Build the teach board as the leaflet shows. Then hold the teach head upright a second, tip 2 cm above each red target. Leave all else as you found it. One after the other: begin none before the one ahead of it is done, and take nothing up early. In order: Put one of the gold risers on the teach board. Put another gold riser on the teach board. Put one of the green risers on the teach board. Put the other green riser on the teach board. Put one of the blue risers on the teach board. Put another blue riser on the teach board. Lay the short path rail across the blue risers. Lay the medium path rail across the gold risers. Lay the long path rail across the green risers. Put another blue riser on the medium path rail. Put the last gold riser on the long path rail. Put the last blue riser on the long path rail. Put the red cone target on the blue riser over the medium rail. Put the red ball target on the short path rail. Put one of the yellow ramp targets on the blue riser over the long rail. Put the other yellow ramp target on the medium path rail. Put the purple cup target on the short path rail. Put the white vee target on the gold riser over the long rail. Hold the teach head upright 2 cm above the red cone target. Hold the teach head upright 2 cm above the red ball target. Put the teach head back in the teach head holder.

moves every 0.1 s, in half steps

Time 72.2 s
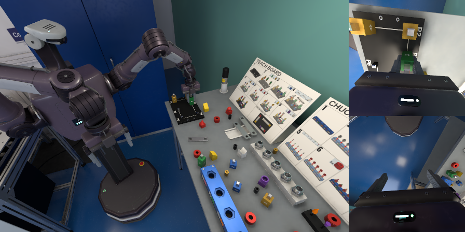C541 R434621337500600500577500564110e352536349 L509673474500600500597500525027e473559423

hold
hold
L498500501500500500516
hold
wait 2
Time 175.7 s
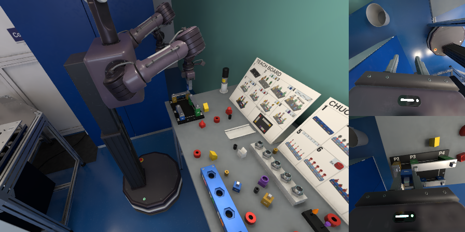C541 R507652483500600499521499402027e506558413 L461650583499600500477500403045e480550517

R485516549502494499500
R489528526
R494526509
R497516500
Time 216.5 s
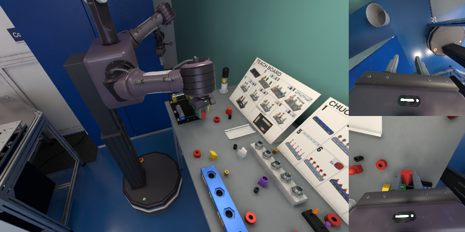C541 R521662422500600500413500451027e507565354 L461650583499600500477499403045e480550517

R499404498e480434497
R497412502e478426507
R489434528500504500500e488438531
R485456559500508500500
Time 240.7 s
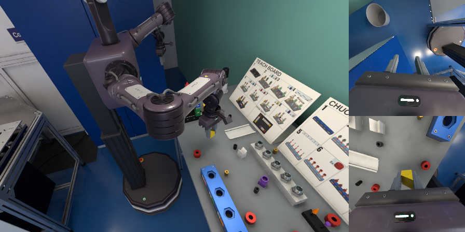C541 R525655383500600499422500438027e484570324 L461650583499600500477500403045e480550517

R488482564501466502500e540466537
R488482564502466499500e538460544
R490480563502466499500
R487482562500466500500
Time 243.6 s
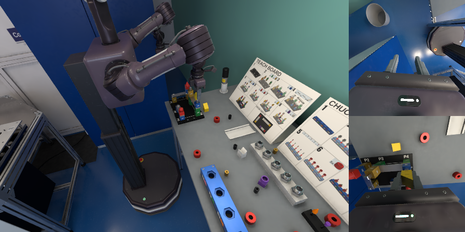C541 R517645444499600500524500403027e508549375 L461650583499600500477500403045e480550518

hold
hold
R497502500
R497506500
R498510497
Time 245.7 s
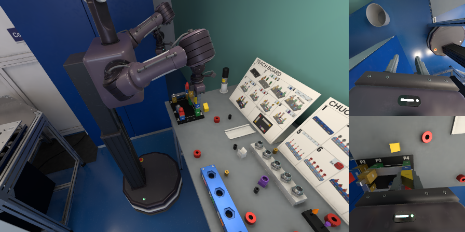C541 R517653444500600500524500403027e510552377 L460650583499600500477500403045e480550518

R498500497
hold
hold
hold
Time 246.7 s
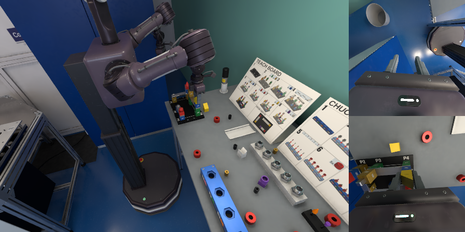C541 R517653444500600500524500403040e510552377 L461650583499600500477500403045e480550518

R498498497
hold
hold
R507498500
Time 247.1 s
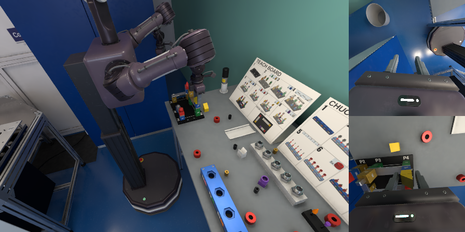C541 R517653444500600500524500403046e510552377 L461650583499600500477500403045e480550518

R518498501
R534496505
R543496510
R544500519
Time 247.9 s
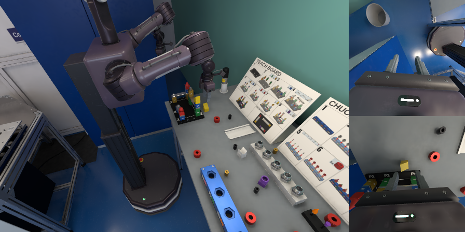C541 R531660456499600499525500403046e511557390 L461650583499600500477500403045e480550518

R501572512
R499560498
R498542494e502522513
R499536496
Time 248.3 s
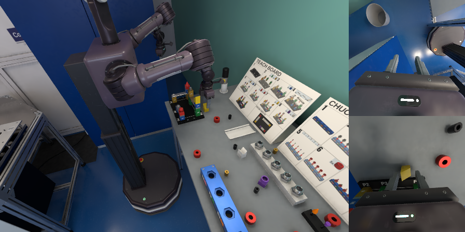C541 R532672457499600499525500403046e513565394 L461650582499600500477500403045e480550517

R499536498
R497536500
R499532498
R498524497
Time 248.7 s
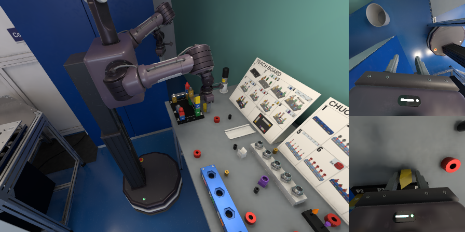C541 R532680457499600499525500403046e513570396 L461650583499600500477499403045e480550517

R498514497
hold
hold
R499498498502500499460
R499498498500500500460
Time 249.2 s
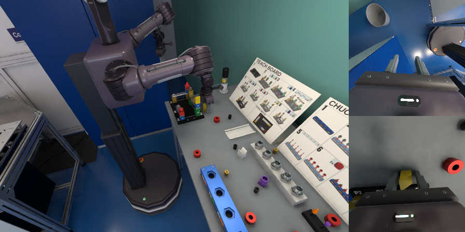C541 R532681457500600500525500403046e514571396 L461650583499600500477500403045e480550517

R499498498500500500460
hold
R498498497500500500460
R498498497500500500471
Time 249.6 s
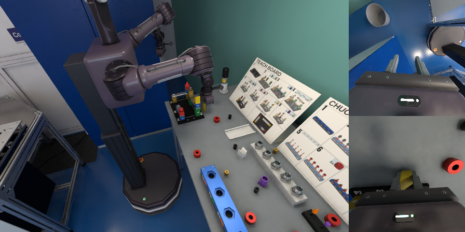C541 R532681457499600500525500403027e513571397 L461650583499600500477499403045e480550517

hold
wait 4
R499490496
R499478496
R498460497
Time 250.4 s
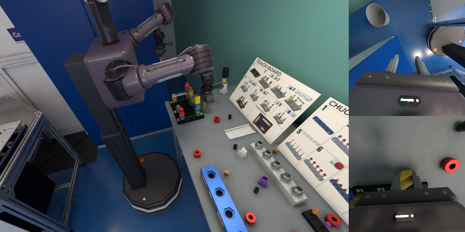C541 R532678457499600500525500403027e513570396 L461650583499600500477499403045e480550517

R496446498
R496434498
R497424500
R500412497
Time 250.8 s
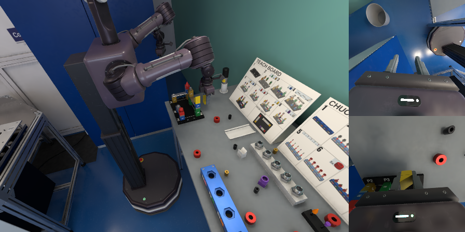C541 R532663457500600500525500403027e512562393 L461650583499600500477499403045e480550517

R502404496e485444494
R500402497
R496404501500502500500
R485426504500508500500
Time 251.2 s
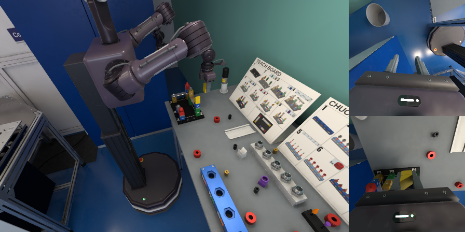C541 R532642457500600500524500403027e509550390 L461650583499600500477499403045e480550518

R475450506500516500500
R468476511498526501500
R466494515500532500500e496494518
R462506516500534500500e494492519
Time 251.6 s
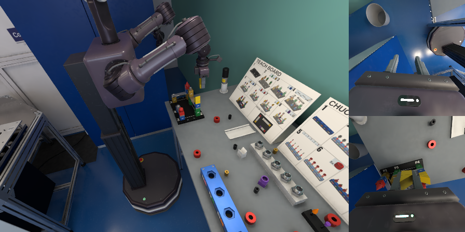C541 R526638460500600500507500400027e507547390 L461650583499600500477500403045e480550518

R459506516500534500500
R458506517500534500500
R458504517500534500500
R458504517501534502500
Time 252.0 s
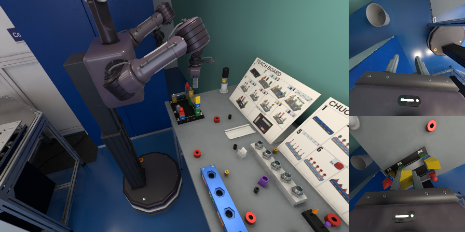C541 R517639464500600500480500402027e508548393 L461650583499600500477500403045e480550517

R460504517501534502500e496500521
R460504517500534500500e489488526
R460502517500534500500
R460504517500534500500
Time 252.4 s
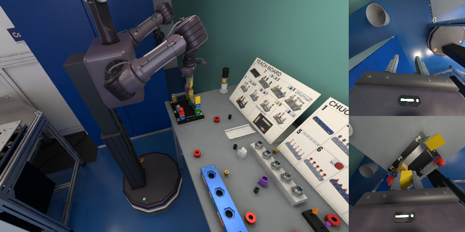C541 R508640470499600500452500412027e507547397 L460650583499600500477500403045e480550517

R461506514500534500500
R459506516500532500500
R459506516500534500500e494500525
R459504518500534500500e488490527
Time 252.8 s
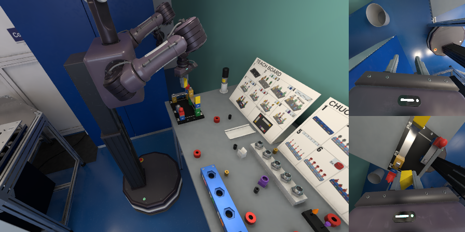C541 R500642473499600500433499425027e506549402 L461650583499600500477500403045e480550517

R459502518500534500500
R459504518500534500500
R460506517500534500500
R462506516503534500500e495510526
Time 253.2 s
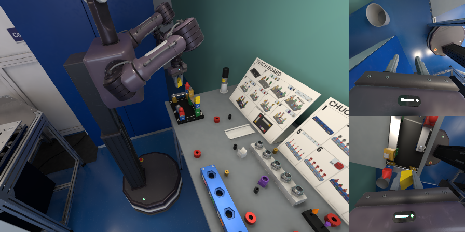C541 R490643478499600500415499448027e505551408 L461650583499600500477500403045e480550517

R462506516503534500500e489500526
R462506513500534500500e486494528
R465512514500532500500
R472530513500524500500
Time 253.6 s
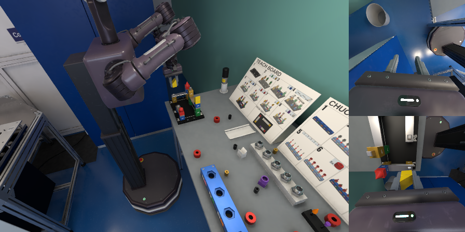C541 R484645482500600501405500469027e503551413 L460650583499600500477500403045e480550517

R477546510500516500500
R488548504
R496542498
R498530497
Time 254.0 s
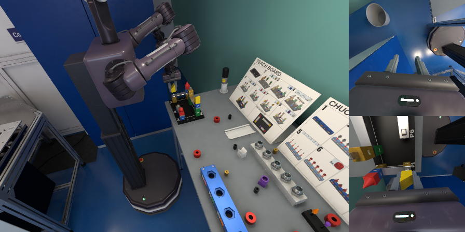C541 R481655483500600500403500475027e503558418 L461650583499600500477499403045e481550517

R498518497
hold
R498500497500502500500
hold
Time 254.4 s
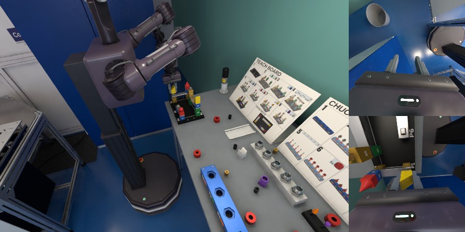C541 R481658483500600500403500476027e504559418 L461650583499600500477500403045e480550517

hold
R500500497
R500504497
R499508498
R497508500
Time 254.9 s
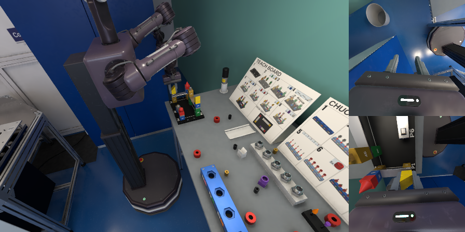C541 R481659483500600500403500476027e504560419 L461650583499600500477500403045e480550517

R497508500
R499510498
R499510498
R496508498
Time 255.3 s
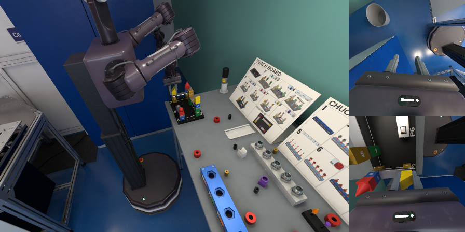C541 R481662484499600500403500476027e504561419 L461650583499600500477500403045e480550517

R496508498
R498508497
R499506498
R498506497
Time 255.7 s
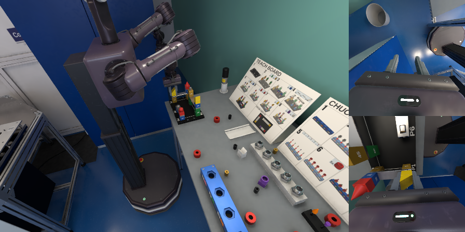C541 R481663484500600500403500476027e504562420 L461650583499600500477500403045e480550517

R498508497
R498508497
R498508497
R498512497
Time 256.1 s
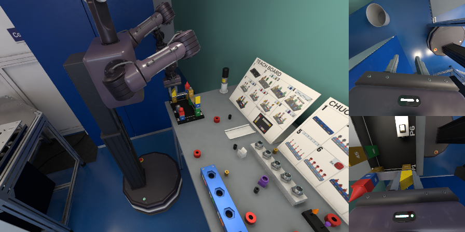C541 R481664484500600501403500476027e504563420 L460650583499600500477500403045e480550517

R499498498500500500500
hold
hold
hold
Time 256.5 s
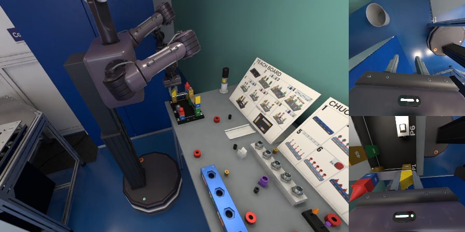C541 R481664484500600500403500476027e504563420 L461650583499600500477499403045e480550517

hold
hold
R498500497500500500519
hold
hold
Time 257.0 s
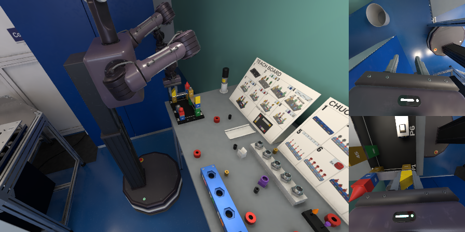C541 R481664484500600501403500476027e504563420 L461650583499600500477500403045e480550517

hold
hold
hold
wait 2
R500488497
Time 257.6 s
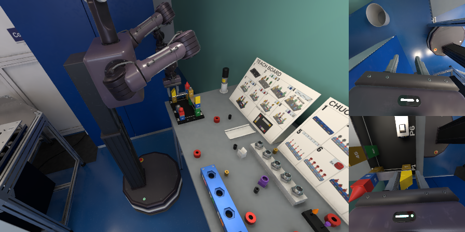C541 R481664484500600500403500476046e504563420 L461650583499600500477500403045e480550517

R500476497
R499460498
R498444497
R500434493
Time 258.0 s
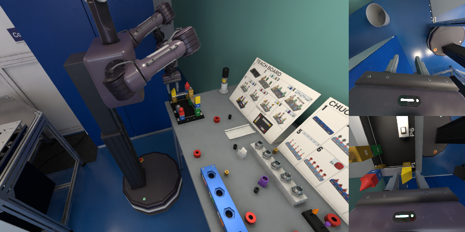C541 R481658484500600501403500476046e504559418 L461650583499600500477499403045e480550517

R502434483500498500500
R511452454500486500500e508466454
R520476427500474500500
R526492408500468500500
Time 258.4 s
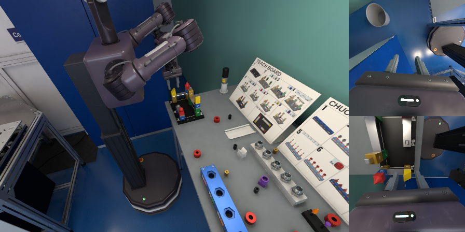C541 R484646475500600501406500466046e506552407 L460650583499600500477499403045e480550517

R528496401498466501500
R531498402498466501500e510484407
R532498403500468500500
R533498405500468500500
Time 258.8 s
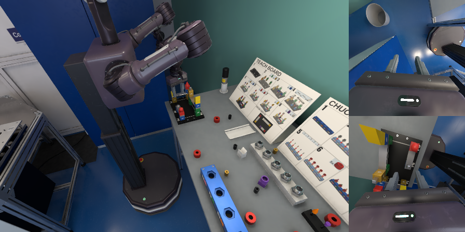C541 R491645454499600501417500443046e508549386 L461650583499600500477499403045e480550517

R533498405500466500500
R533500400499466498500e485494404
R531500399497468500500
R534502402498468501500
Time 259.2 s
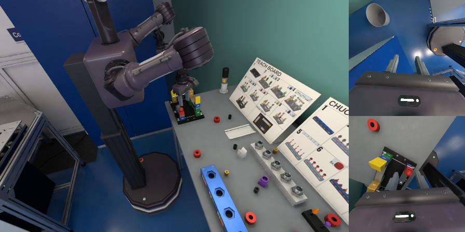C541 R498645435500600500432500426046e505548363 L461650583499600500477499403045e480550518

R539502408500466500500e467506412
R546504415499466498500
R553506420499466498500
R558510421500468500500
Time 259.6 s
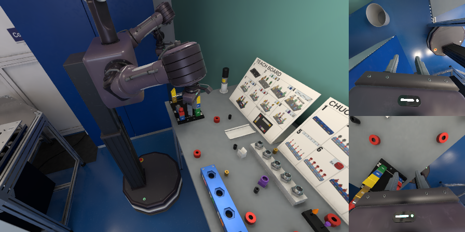C541 R509647413499600500456500410046e498551345 L460650583499600500477500403045e480550518

R559510418500468500500
R556510418499466498500e468512457
R554508419499466498500
R555508421499466498500
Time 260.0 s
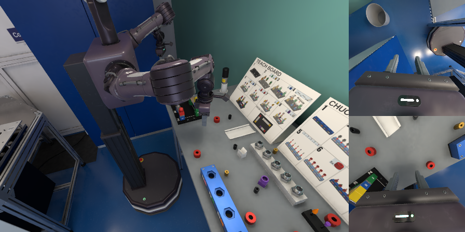C541 R522649396499600500480500402046e490555334 L461650582499600500477500403045e480550518

R558508421499466498500
R561510421499466498500
R563510420500468500500e495520486
R560510420500468500500
